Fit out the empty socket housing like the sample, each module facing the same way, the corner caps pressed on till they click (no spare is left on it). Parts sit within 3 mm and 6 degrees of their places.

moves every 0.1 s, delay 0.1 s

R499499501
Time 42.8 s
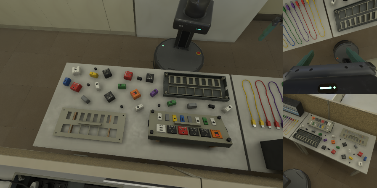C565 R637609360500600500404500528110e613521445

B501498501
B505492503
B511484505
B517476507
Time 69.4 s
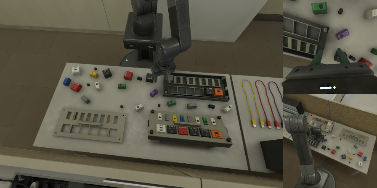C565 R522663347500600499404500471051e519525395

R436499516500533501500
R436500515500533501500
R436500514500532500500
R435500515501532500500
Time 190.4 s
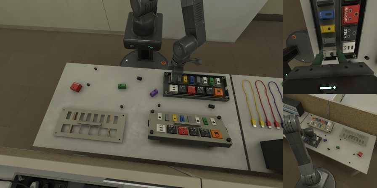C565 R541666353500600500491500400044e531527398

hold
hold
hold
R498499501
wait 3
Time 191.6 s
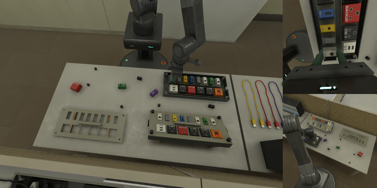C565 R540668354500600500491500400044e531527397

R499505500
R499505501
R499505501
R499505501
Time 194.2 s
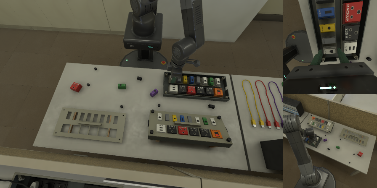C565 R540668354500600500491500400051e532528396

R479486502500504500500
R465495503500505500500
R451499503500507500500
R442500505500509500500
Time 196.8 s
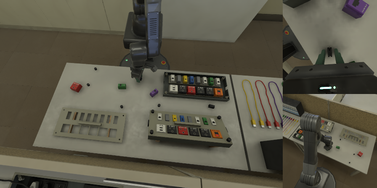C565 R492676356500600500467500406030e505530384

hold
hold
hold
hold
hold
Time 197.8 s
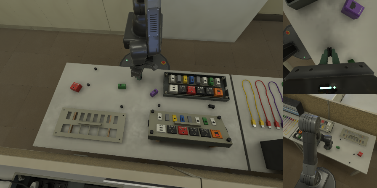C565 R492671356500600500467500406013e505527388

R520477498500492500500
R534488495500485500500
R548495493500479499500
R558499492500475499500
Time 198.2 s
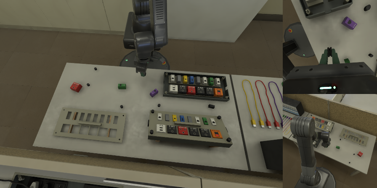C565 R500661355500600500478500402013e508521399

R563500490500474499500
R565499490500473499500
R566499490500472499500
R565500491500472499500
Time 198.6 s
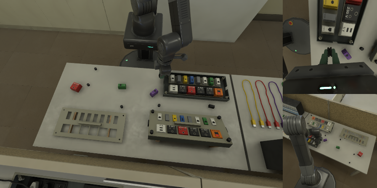C565 R526661351500600500516500401013e521523399

R565500491500472499500
R565499490500472499500
R565500490500472500500
R565500490499473499500
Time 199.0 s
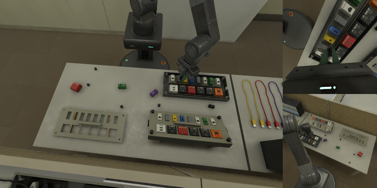C565 R555661347500600500555500417013e535528399

R565499490499473499500
R565499490500472499500
R565499490500472499500
R563499490500473499500
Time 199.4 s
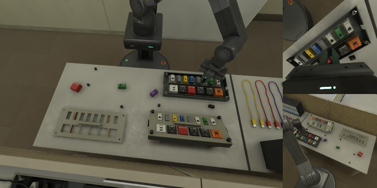C565 R583661343500600500584500446013e549536398

R560499491500475500500
R551500493500479500500
R538502495500483499500
R523507496500489499500
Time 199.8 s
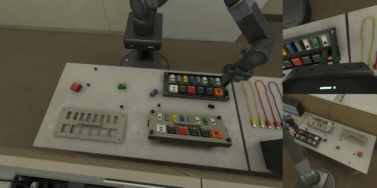C565 R609661339499600500598501480013e562546397

R511513498
R503513500499499499500
hold
R499500501
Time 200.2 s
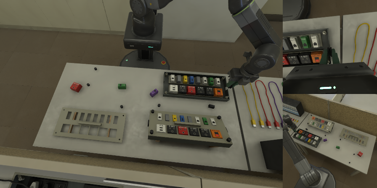C565 R616666338500600500600500490013e567552395

hold
hold
R499500500
R499501500
R499502500501500501500
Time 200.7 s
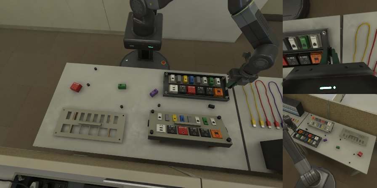C565 R616666338500600499600500490013e567552395

R499504501
R499505501500500500500
R499505501
R499505501
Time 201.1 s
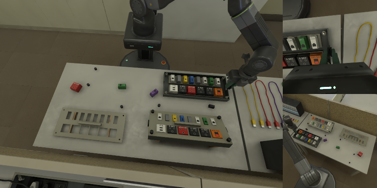C565 R616668338500600500600500490013e568553394

R499505501
R499504501
R499504500
R499505500
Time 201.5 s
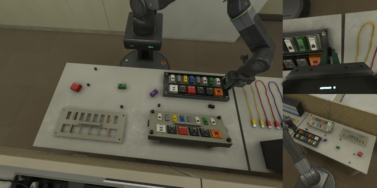C565 R615671338500600500600500490013e568555394

R499505501
R499505501
R499505501
R499504501
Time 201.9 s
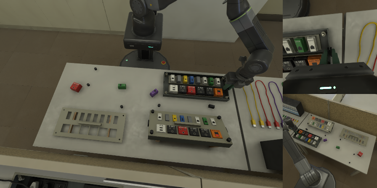C565 R615673338500600500600500490013e569556393

hold
hold
R499499501
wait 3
R499499500500500500514
R499499500500500500507
hold
hold
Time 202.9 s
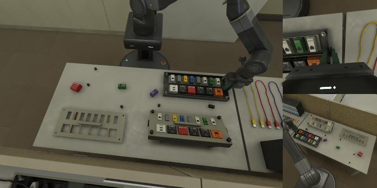C565 R615674338500600500600500490013e569556393

hold
R500499501
R500497501
R499491501
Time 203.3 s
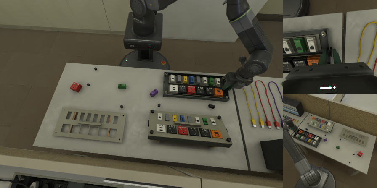C565 R615673338500600500600500490020e569556393

R498483500
R498475500500502500500
R496475498500507500500
R493484494500514500500
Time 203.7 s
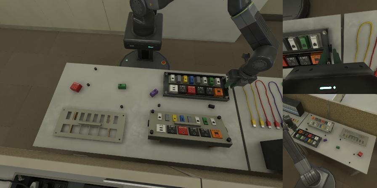C565 R615667337500600500599500489020e567553394

R488493489500523500500
R484497484500532500500
R480498481500538500500
R478499479500541500500
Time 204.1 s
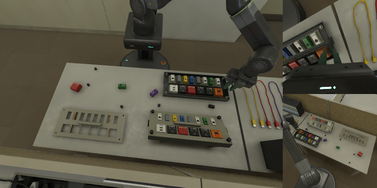C565 R609663332500600500587500451020e564551393

R478500479500542500500
R478499479500543500500
R478499479500543500500
R478499479500543500500
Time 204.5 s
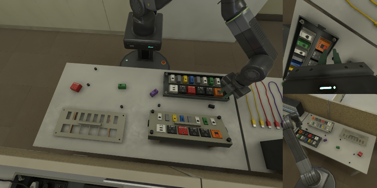C565 R600663322500600500541500409020e559551387

R479499481500541501500
R481499483499536501500
R485500486499529500500
R490504491500519500500
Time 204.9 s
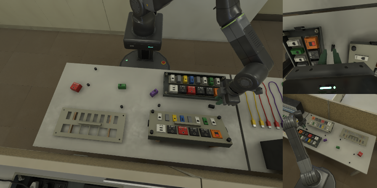C565 R592663314500600500485500401020e555553382

R494506495500511500500
hold
hold
hold
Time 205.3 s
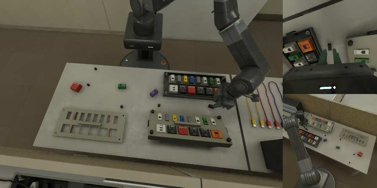C565 R590665312500600500471500404020e554554380

R499499501
R499502501500500500510
R499507501
R499513501
R499517501
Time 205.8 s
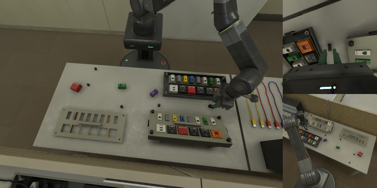C565 R590667312500600500471500404021e555555379

R499518501
R500515501
R500511501
R499507501
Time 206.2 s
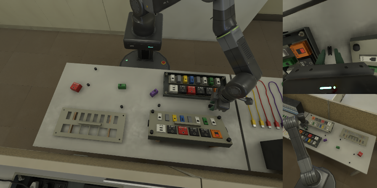C565 R590675312500600500471500404030e556559377

R499503501
hold
hold
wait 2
R499499501499500499470
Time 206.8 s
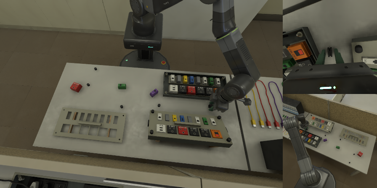C565 R590676312500600500471500404030e557560377

hold
R499498501500500500500
R500499500
hold
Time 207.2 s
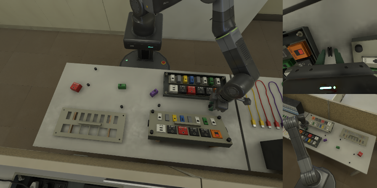C565 R590676312500600500471500404021e557560377

hold
R499496501
R499489501
R499479501
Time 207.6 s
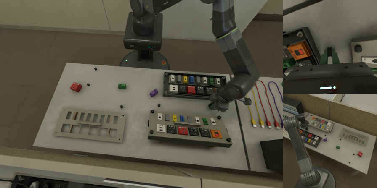C565 R590675312500600500471500404013e557560377

R499469501
R499466501
R498474502500501500500
R493486505500504500500
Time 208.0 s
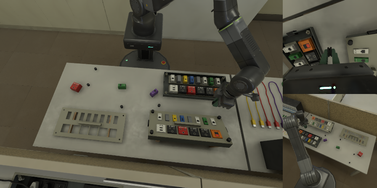C565 R590665312500600500471500404013e554554380

R483495510500510500500
R471498516500518500500
R457499525500527500500
R447499530500533500500
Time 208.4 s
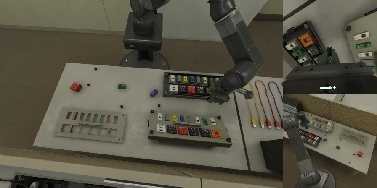C565 R581661317500600500452500412013e550547383

R441499533500536500500
R440500534501537500500
R440500534500537500500
R441499534500537500500
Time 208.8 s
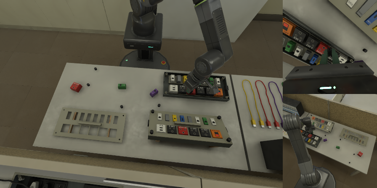C565 R556662331501600500414501449013e537535389

R443499533500536500500
R449500529501532500500
R460502522501525500500
R473506515500517501500
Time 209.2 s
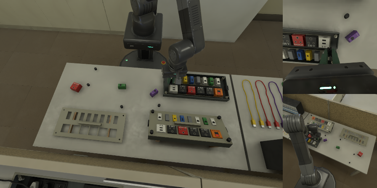C565 R533662343501600500400501497013e525527395

R486512508500508501500
R495514503500503500500
R499509501
hold
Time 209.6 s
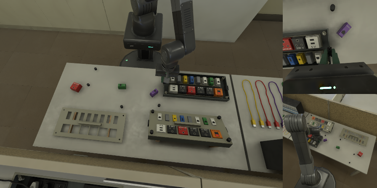C565 R527667346501600500400501509013e523527393

hold
hold
R500500501500500501500
R501502502501500501500
R501504502
